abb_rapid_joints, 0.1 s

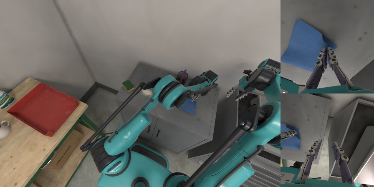R joints 15 43 110 0 90 -15, 661 -342 159, 0 0 -100, 0 -100 0, 41. L joints -28 58 122 0 90 73, 629 -143 25, 0 0 -100, 70 -71 0, 3. Torso joints 223. Camera 40 28 816, 49 24 -84, 43 -90 0
T_ROB_R: MoveAbsJ [14.6,42.7,110.0,0.2,89.7,-14.6], vmax, fine, tool0;
T_ROB_R: g_MoveTo 40.9;
T_ROB_L: MoveAbsJ [-28.3,57.8,122.3,-0.1,89.9,72.7], vmax, fine, tool0;
T_ROB_L: g_MoveTo 3.0;
Set_torso [222.7];

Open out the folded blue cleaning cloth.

T_ROB_R: MoveAbsJ [14.6,42.6,110.0,0.2,89.7,-14.6], vmax, fine, tool0;
T_ROB_L: MoveAbsJ [-27.3,51.4,123.6,1.1,87.1,70.3], vmax, fine, tool0;
T_ROB_L: g_MoveTo 5.8;
